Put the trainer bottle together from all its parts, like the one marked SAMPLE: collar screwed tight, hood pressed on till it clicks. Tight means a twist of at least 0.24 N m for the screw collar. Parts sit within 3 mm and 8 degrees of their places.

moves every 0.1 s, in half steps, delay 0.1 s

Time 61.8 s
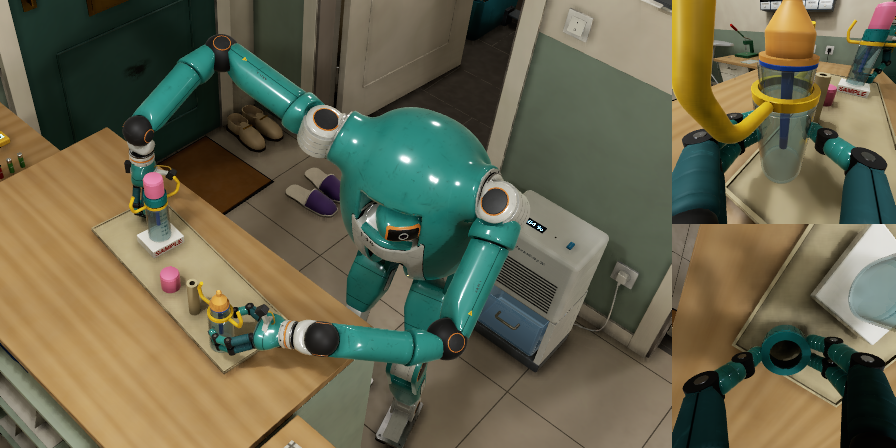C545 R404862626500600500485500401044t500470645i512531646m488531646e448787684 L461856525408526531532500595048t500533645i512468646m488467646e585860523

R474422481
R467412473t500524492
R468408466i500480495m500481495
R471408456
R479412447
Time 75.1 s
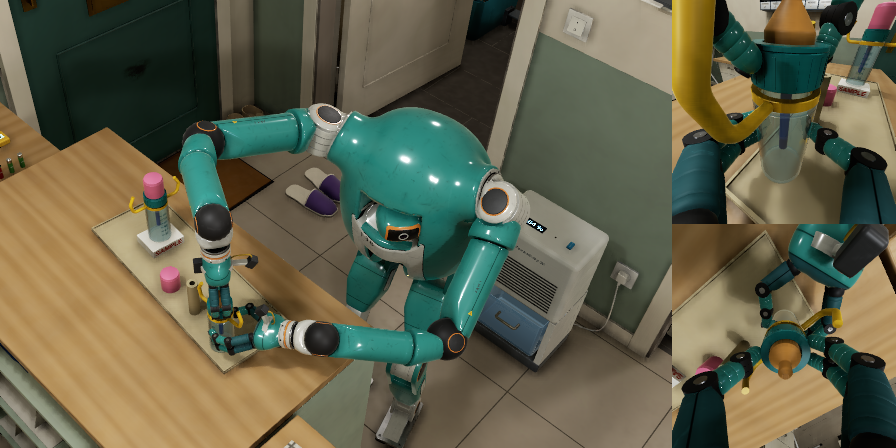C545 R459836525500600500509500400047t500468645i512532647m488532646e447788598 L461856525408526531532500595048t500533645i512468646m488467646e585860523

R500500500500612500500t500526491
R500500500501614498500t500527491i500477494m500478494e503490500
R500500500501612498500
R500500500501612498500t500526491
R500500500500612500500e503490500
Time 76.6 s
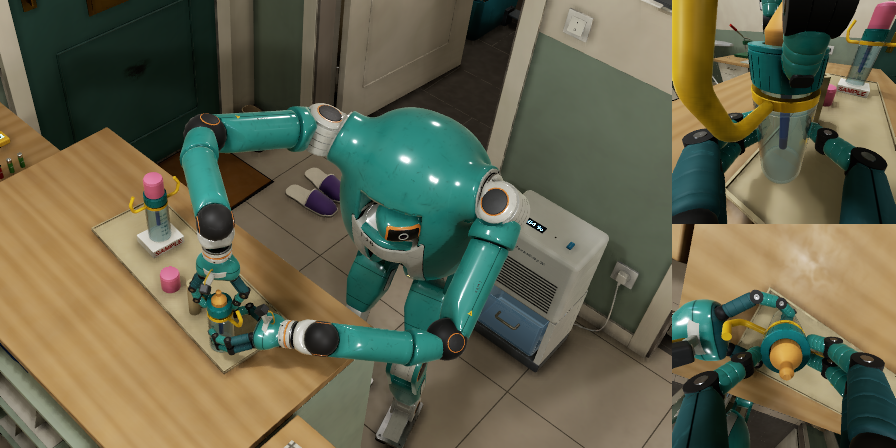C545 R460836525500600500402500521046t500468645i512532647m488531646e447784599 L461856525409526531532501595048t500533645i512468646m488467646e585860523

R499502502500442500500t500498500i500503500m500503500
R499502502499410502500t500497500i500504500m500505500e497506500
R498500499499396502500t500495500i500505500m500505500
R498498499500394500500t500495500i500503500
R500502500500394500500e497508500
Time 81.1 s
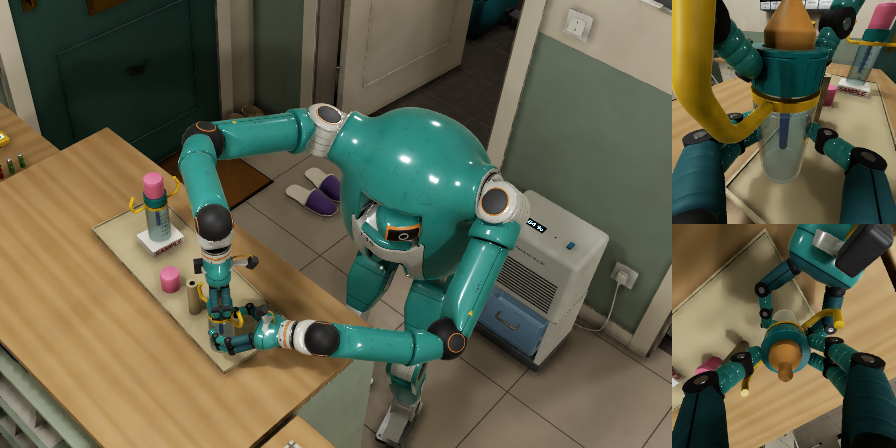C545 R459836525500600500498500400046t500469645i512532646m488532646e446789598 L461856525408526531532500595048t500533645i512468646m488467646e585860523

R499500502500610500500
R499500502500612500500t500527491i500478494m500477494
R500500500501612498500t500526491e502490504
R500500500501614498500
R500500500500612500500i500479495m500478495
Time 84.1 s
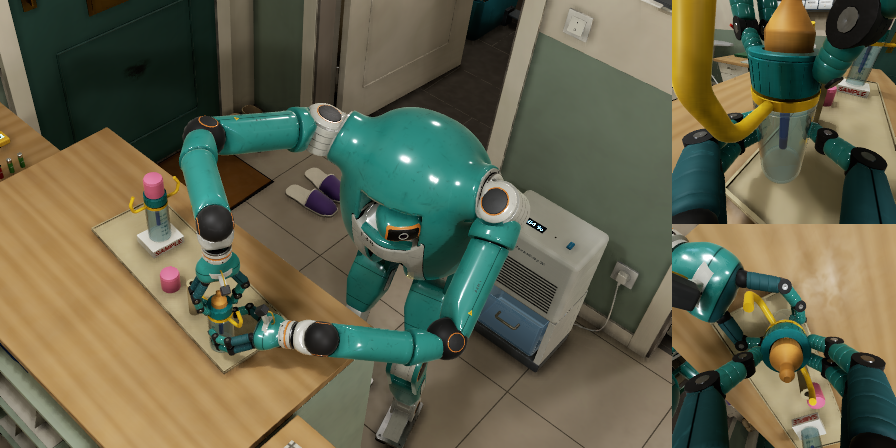C545 R459837525500600500406500467044t500470645i512532646m488531646e447785599 L461856525409526531532500595048t500533645i512468646m488467646e585859523

R498500499501544498500
R498500499501530498500
R500500500500516500500t500522493i500481496m500483496
R500500500
hold
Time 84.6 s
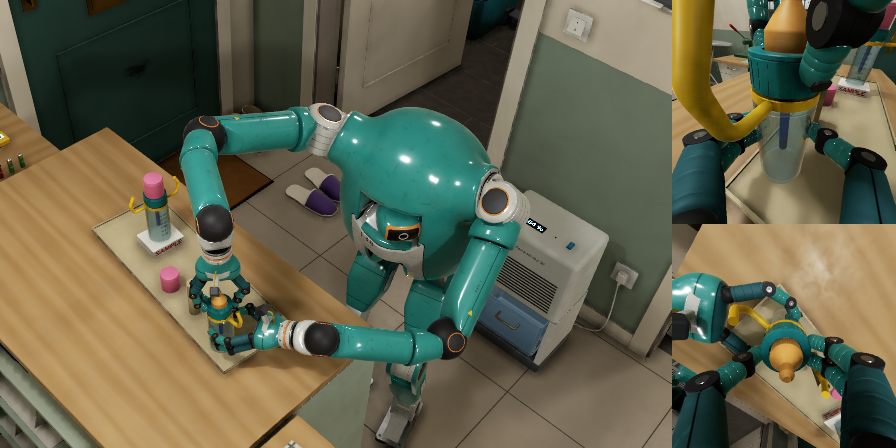C545 R460837525500600500400500494044t500470645i512532646m488530646e447785598 L461856525409526531533500595048t500532645i512468646m488467646e585859523

hold
R500500500500516500500
R500500500500530500500
R498500499500530500500
R498500499500522500500
hold
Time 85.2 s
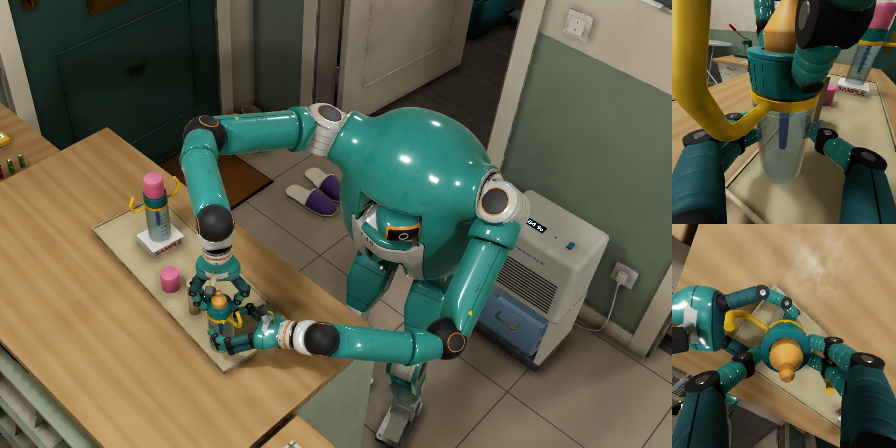C545 R460837525500600500400500509044t500470645i512532647m488531646e447785598 L461856525409526532533501594048t500532645i512467647m488467646e585859523

R499500502501506498500 Lt500473492i500525493
hold
hold
Rt500516495i500486497m500487497 Lt500479494i500519495m500518496
Rt500506499i500495499m500496499 Lt500493499i500507499m500506499
Rt500499500i500501500m500501500 Lt500501500i500499500m500499500
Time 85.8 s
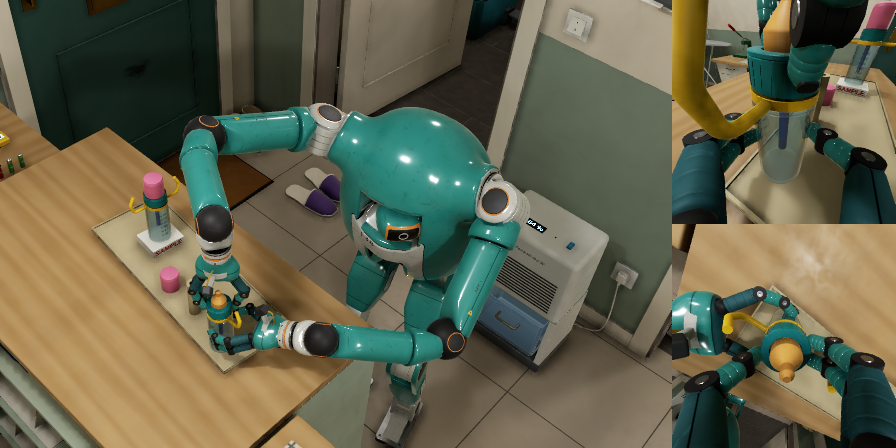C545 R459837525500600500401500513045t500469645i512532647m488531646e447785598 L461856525409526532533501594049t500532645i512467647m488466647e585859523

Rt500498500i500502500m500502500 Lt500502500i500498500m500498500
Rt500497500i500503500m500503500 Lt500503500i500497500m500497500
Rt500497500i500504500m500505500 Lt500503500i500496500m500496500
Rt500494500i500506500m500505500 Lt500510501i500492500m500492500
Ri500503500m500504500 Lt500508501m500494500
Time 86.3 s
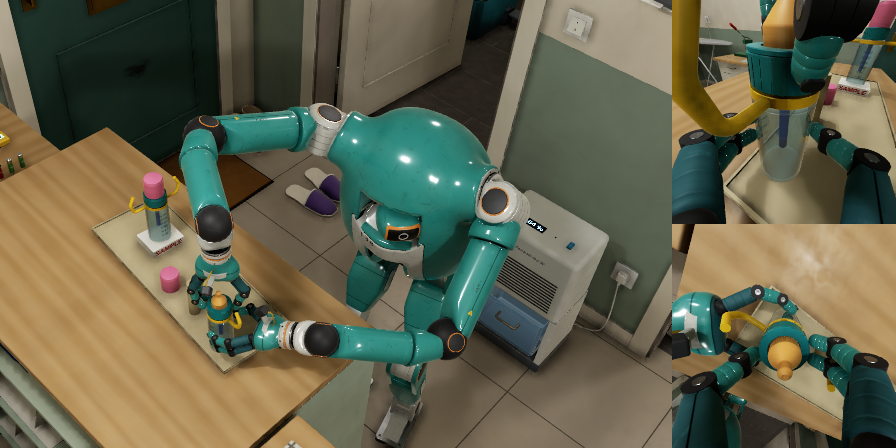C545 R459837525500600500401500515055t500464645i512537647m488535646e447785598 L461856525409526531532500595060t500538645i512461647m488461647e585859523

Rt500497500
hold
R501498498 L503500500t500503500i500497500m500497500
R501488498 L511496496m500498500e507506501
R500472500 L521492494t500504500i500496500m500496500
R500456503 L533488491t500505500i500495500m500495500
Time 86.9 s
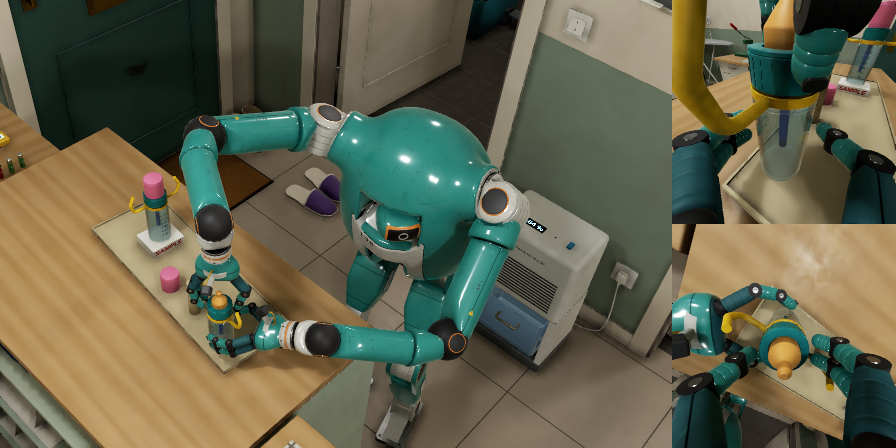C545 R459836525500600500401500515059t500461645i512538647m488537646e447784598 L462856524409526531532500595073t500545646i512456647m488456647e586860523

R498446509e508470506 L544486487
R487446528 L551482482t500504500i500496500m500496500
R474454551 L552478483
R460480568 L555478483
R449508575 L555476483
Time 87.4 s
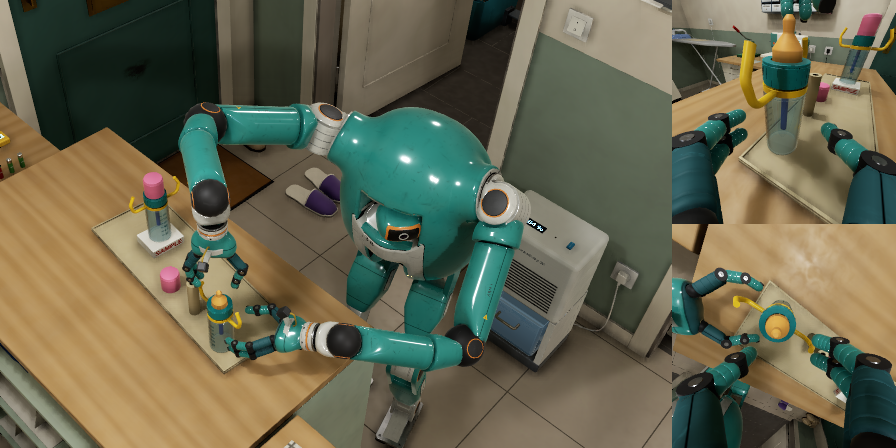C545 R457823531500600500401500515059t500461645i512538647m488537646e447778604 L474851520408526531532500595084t500551646i512450647m488450647e596861520

R443532570 L545480485
R441548560 L530488491
R441560553 L514494496
R443564551e480520559
R445566548e484518554
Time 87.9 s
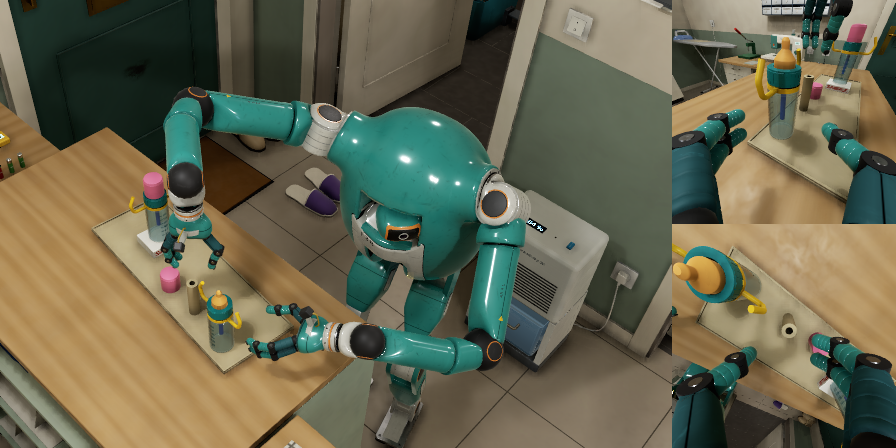C545 R442831549500600500401500515059t500461645i512538647m488537646e438783622 L484847517408526531532500595084t500551646i512450647m488450647e605860517

R449566546500502500500e487520551
R452566543
R454564540
R463550532
R477534522
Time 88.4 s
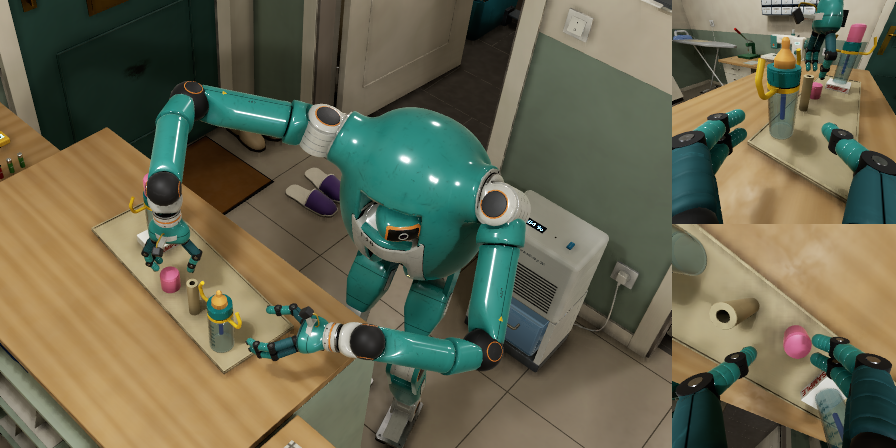C545 R428849561500600500401500515059t500461645i512538647m488537646e434789635 L484847517408526531532500595084t500551646i512450647m488450647e604860517

R488516511
hold
hold
hold
R503510503
R506522505t500502500i500497500m500498500
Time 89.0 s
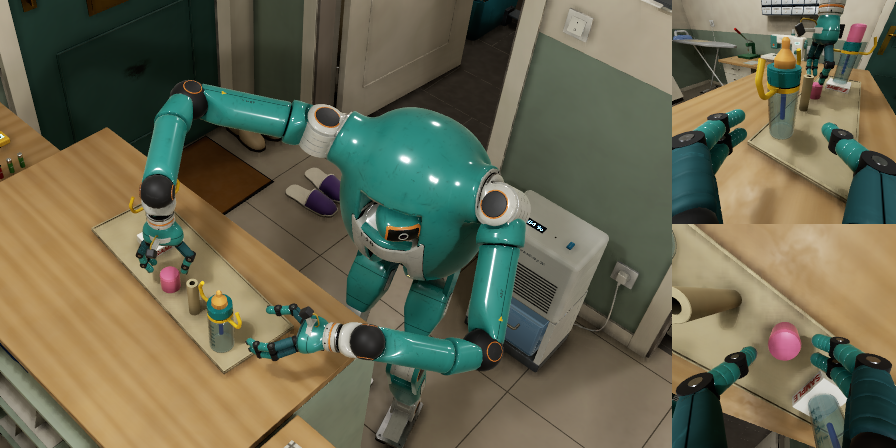C545 R425854564500600500401500515059t500461645i512538647m488537646e434790638 L484847517408526531532500595084t500551646i512450647m488450647e604860517

R505534507t500504500m500497500
R502540504t500503500i500497500
R500534503t500504500i500497500m500497500
R500524500t500510498i500492499m500492499
R500512500t500507500i500493500m500493500
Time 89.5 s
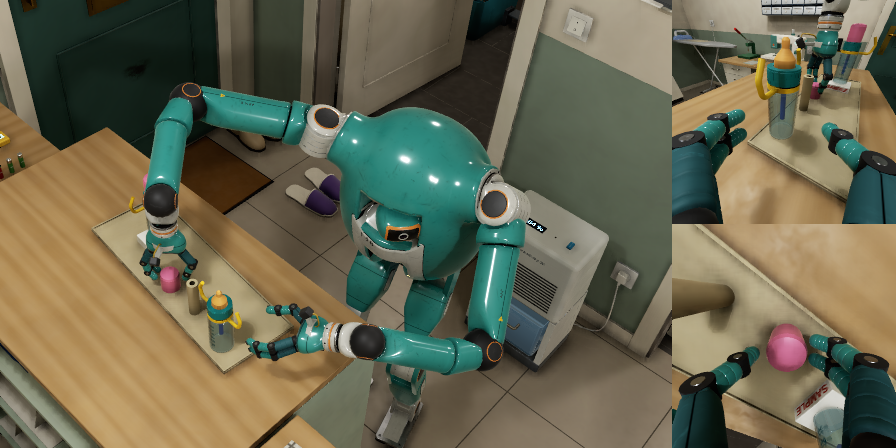C545 R426862566500600501401500515053t500465645i512535647m488535646e433792639 L484847517408526531532500595084t500551646i512450647m488450647e604860517

R500506500t500507500i500492500m500492500
Rt500509499i500493499m500493499
Rt500519494i500486497m500486497
Rt500526489i500480494m500480494
Rt500525490
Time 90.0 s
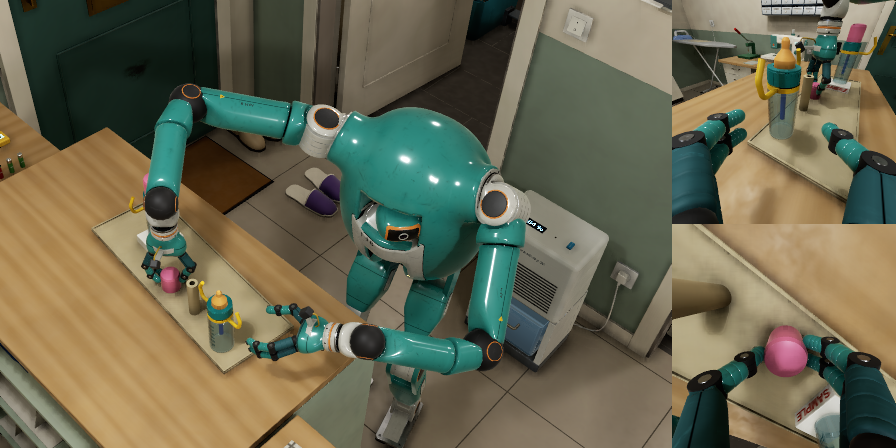C545 R426863566500600500401500515038t500473645i512528646m488528646e433793638 L484847517408526531532500595084t500551646i512450647m488450647e604860517

R500498500t500526489i500478493m500478493
R500488500t500526490
R501474498
R504456495
R509438489
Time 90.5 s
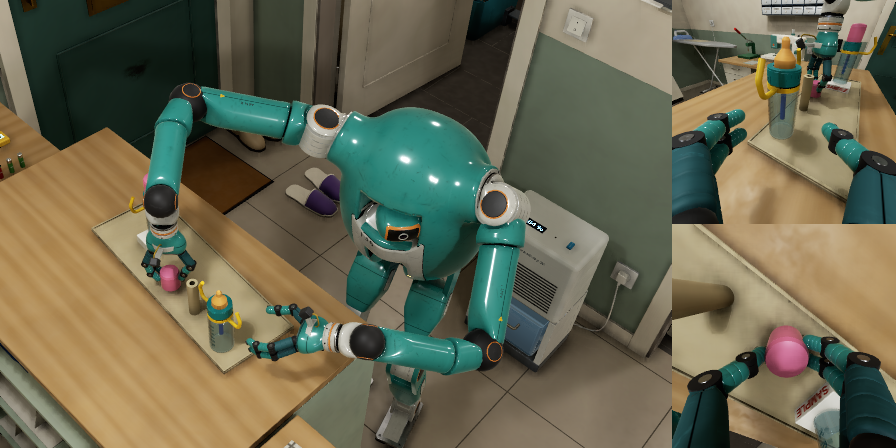C545 R426860565500600500401500515036t500474644i512528646m488528646e434792639 L484847517408526531532500595084t500551646i512450647m488450647e604860517

R517420475e508474481
R526414465e510470469
R533410457e511472458 L501500498
R537414455e514472452
R539418452
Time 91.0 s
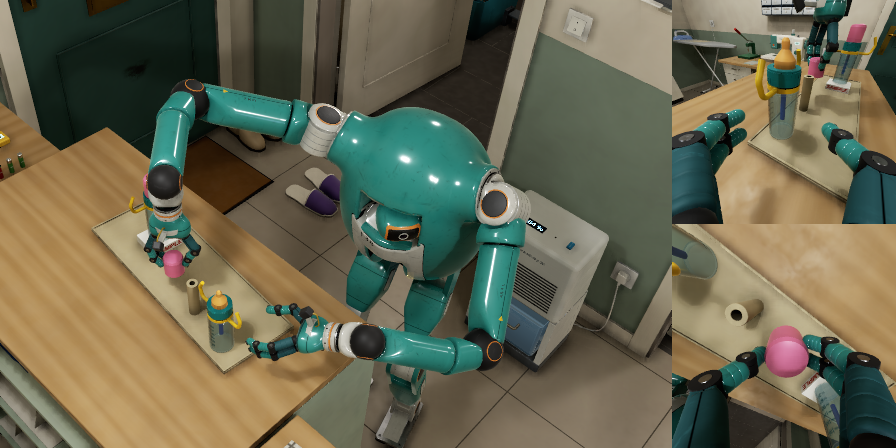C545 R431840558500600500401500516036t500474644i512528646m488528646e435786633 L484847517408526531532500595084t500551646i512450647m488450647e604860517

R543418447
R547428443
R549434440
R556440435
R560454433
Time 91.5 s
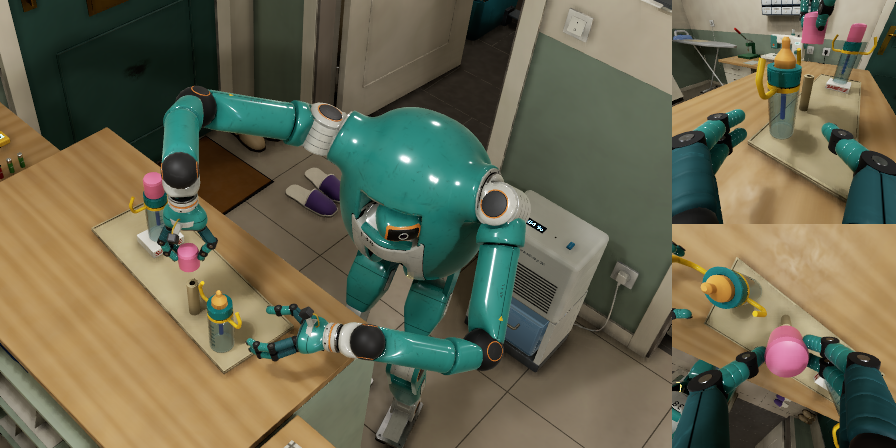C545 R443819543501600500401501516036t500474644i512528646m488528646e441779616 L484847517408526531532500595084t500551646i512450647m488450647e605860517

R560476433e543482432
R556498437e540488435
R542512452499500502500
R525516469
R511512486
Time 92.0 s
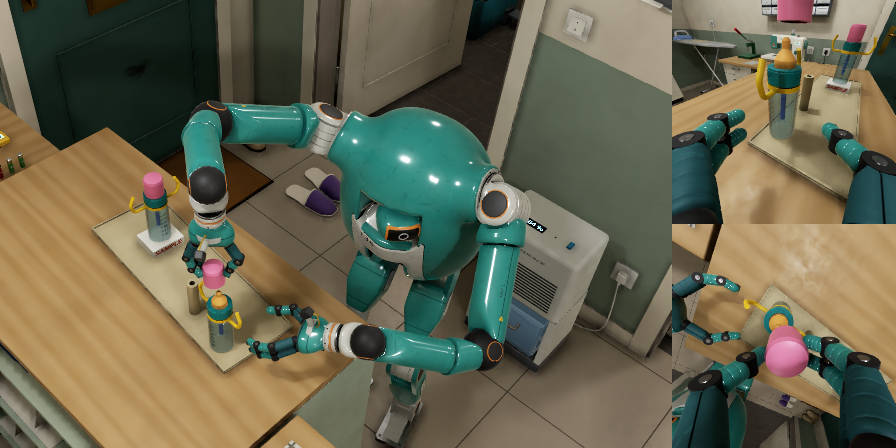C545 R458814527500600500401500516036t500474644i512528646m488528646e452775598 L484847517408526531532500595084t500551646i512450647m488450647e605860517

R504504495
hold
hold
R501516498
R501532496
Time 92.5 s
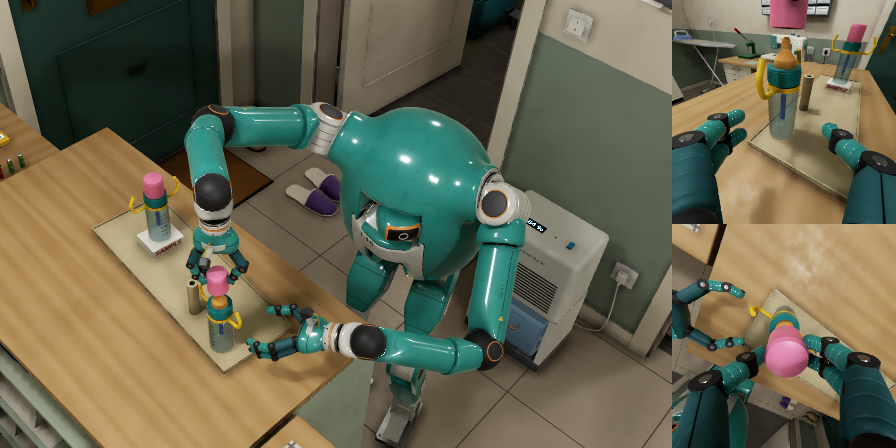C545 R460817525500600500401500516036t500474644i512528646m488528646e452776597 L484847517408526531532500595084t500551646i512450647m488450647e605860517

R500542497
R500544500
R500536500
R500526500
R500518500
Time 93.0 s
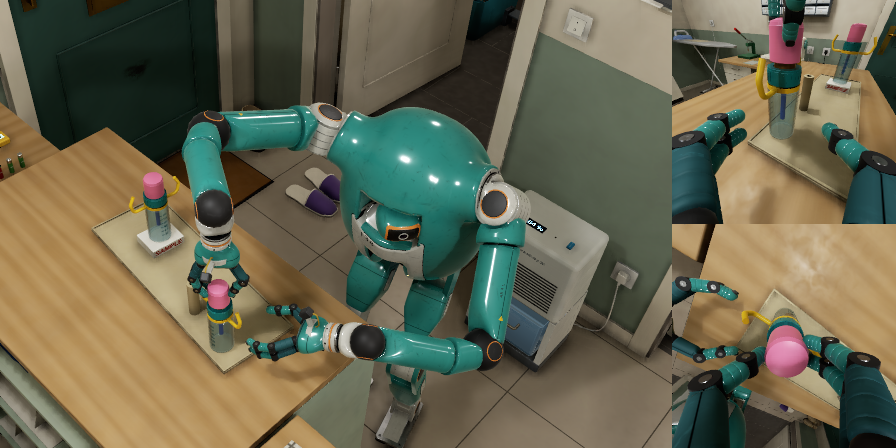C545 R460826524500600500401500516036t500474644i512528646m488528646e450780597 L484847517408526531532500595084t500551646i512450647m488450647e605860517

R500512500
R500504500
R500500500
R500496500
R500492500
R501490498
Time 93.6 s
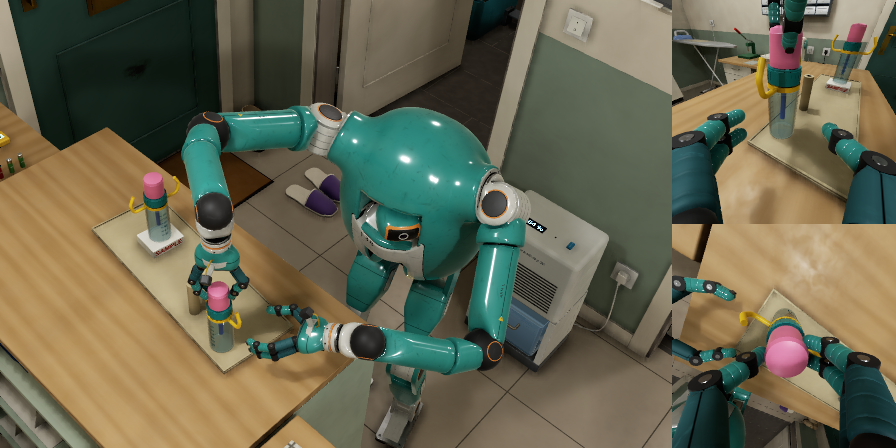C545 R459827524500600500401500516036t500474644i512528646m488528646e450781597 L484847517408526531532500595084t500551646i512450647m488450647e605860517

R500492500
R500494500
hold
hold
hold
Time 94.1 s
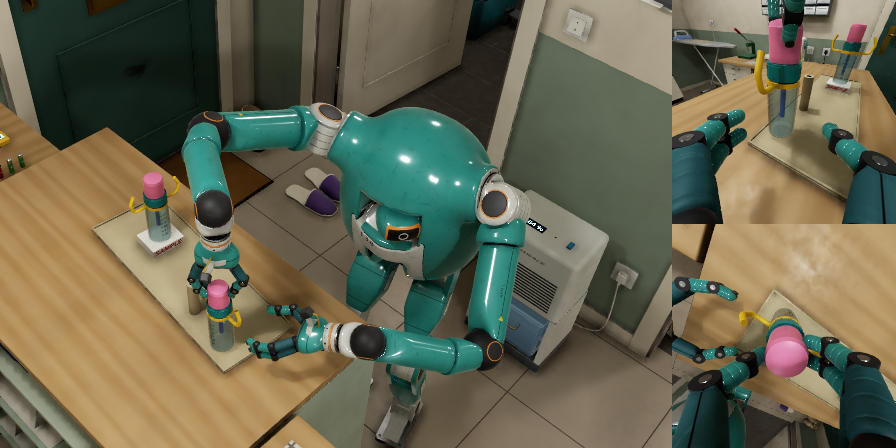C545 R460826524500600500401500516036t500474644i512528646m488528646e450781597 L484847517408526531532500595084t500551646i512450647m488450647e605860517

hold
R500504500
R500510500
R500510500
R500506500t500519493i500483495m500483495
Rt500507498i500494499m500494499
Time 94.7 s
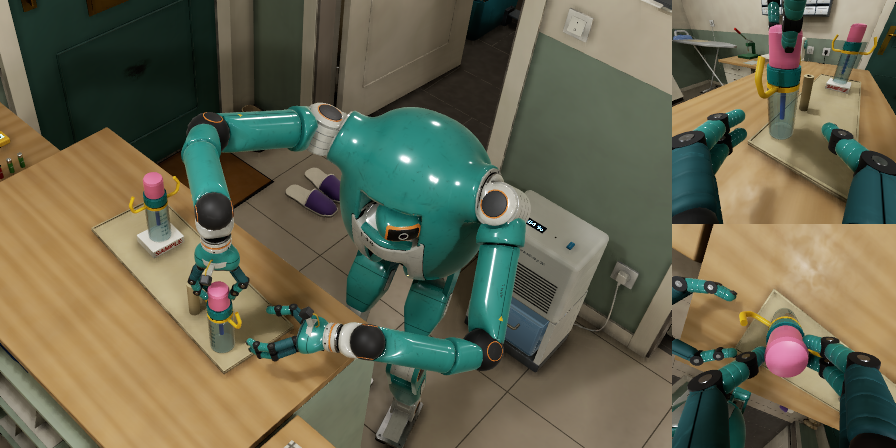C545 R460827524500600500401500516036t500474644i512528646m488528646e450781597 L484847517408526531532500595084t500551646i512450647m488450647e605860517

Rt500499500i500501500m500501500
R500502500t500498500i500502500m500502500
Rt500498500i500503500m500503500
Rt500497500i500504500m500504500
Rt500492500i500507500m500507500
Rt500492501i500505500m500505500
Rt500495501
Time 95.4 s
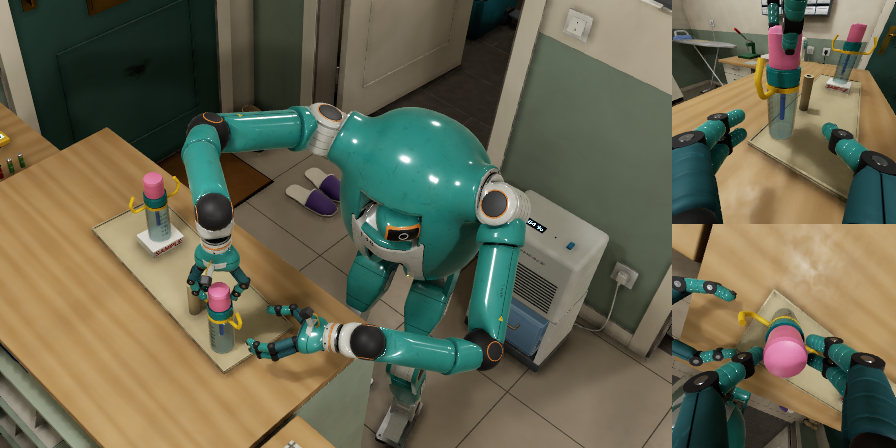C545 R460828524500600500401500516047t500469645i512533646m488533646e449781597 L484847517408526531532500595084t500551646i512450647m488450647e605860517

hold
R500498500t500497500i500502500m500502500
R500486500
R500470500t500496500i500504500m500504500
R502454501t500496500i500505500m500505500e511474496
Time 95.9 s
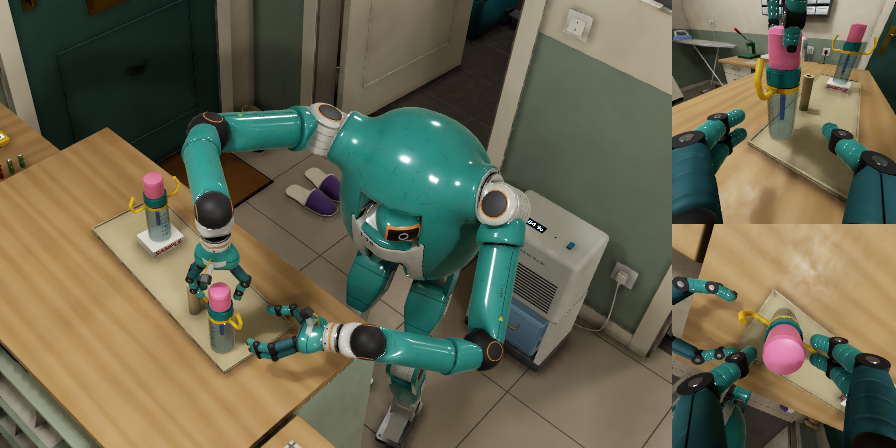C545 R460826524500600500401500516058t500461645i512537646m488537646e450781597 L484847517408526531532500595084t500551646i512450647m488450647e605860517

R500442500t500496500e517472495
R500430500t500493500i500507500m500507500e522468492
R500428500t500496500i500504500m500504500
R500440500t500494500i500506500m500506500
R500460500
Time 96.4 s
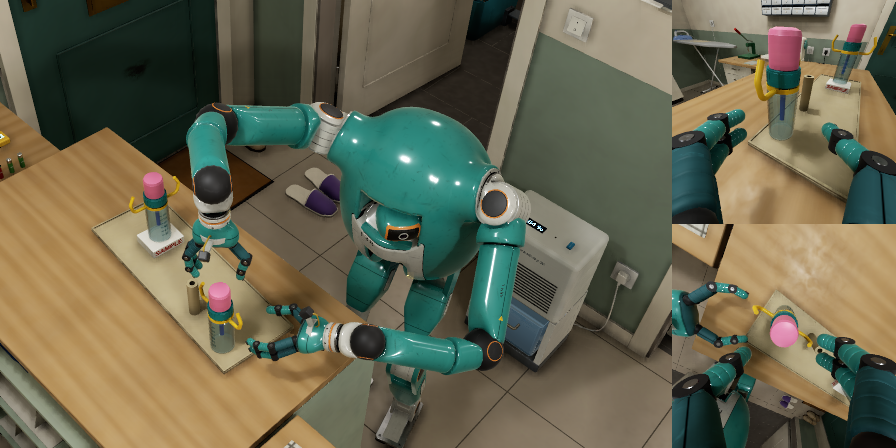C545 R460809524500600500401500516072t500455645i512544646m488544646e454774595 L484847517408526531532500595084t500551646i512450647m488450647e605860517

R500480500
hold
hold
hold
hold
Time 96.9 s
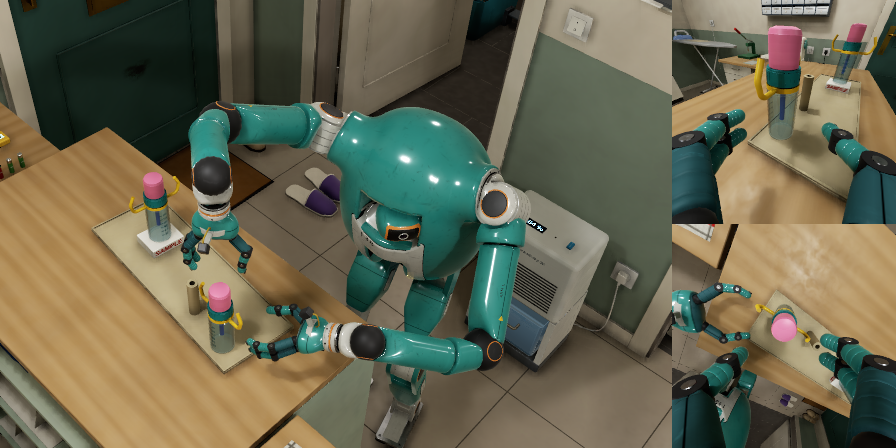C545 R460805524500600500401500516079t500451645i512547646m488547646e456772594 L484847517408526531532500595084t500551646i512450647m488450647e605860517

hold
hold
hold
hold
hold
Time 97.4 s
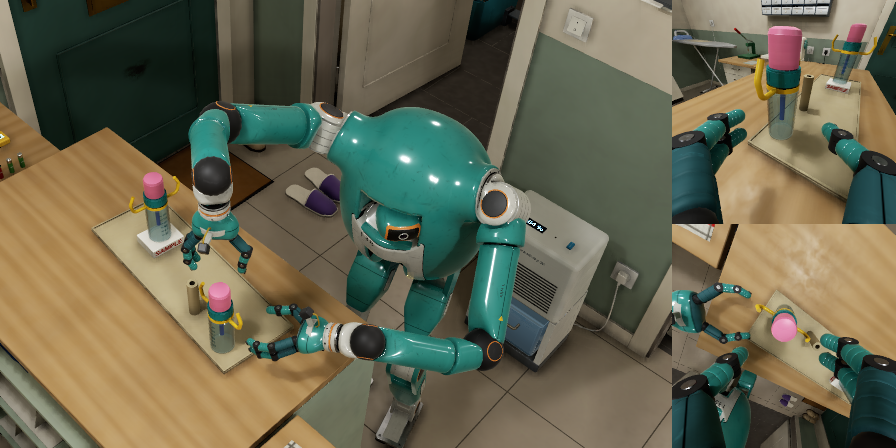C545 R460805524500600500401500516079t500451645i512547646m488547646e456772594 L484847517408526531532500595084t500551646i512450647m488450647e605860517

done
